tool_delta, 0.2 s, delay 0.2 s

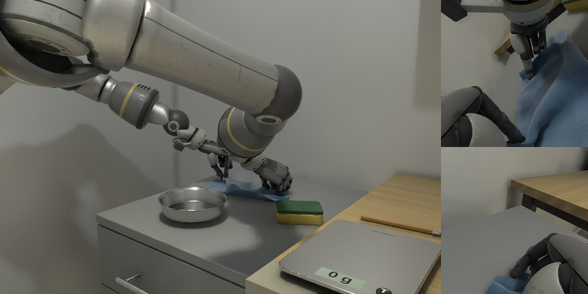R 147 315 990, 13 85 52, 97 0 -24, 20, tips 14 17 104, 13 63 105, 6 37 61, -8 34 54, -18 33 49. L 13 305 1057, 23 97 7, -97 23 7, 0, tips 10 -32 105, 14 -42 105, 5 -38 53, -8 -36 47, -18 -35 43. Camera 1046, 0 20 98, 100 0 0

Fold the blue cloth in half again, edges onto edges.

R500504501500500500487t499510499i500492499m500500496r500500497l501501498 L500500501500500500501t504484495i502514494m500501501r500501500l500500500
